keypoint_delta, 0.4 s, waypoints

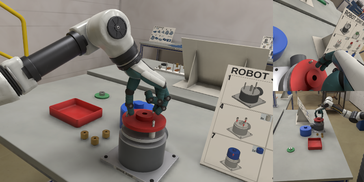R 38 230 517, 0 100 -1, 94 0 34, 55, tips 15 12 124, 23 82 126, 6 82 125, -10 40 66, -21 39 60. Base. Camera 387, 3 33 94, 100 -8 0

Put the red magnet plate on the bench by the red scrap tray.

R503511502495501498503501501t500500500i500500500m500500500r500500499l500499500 B500500500
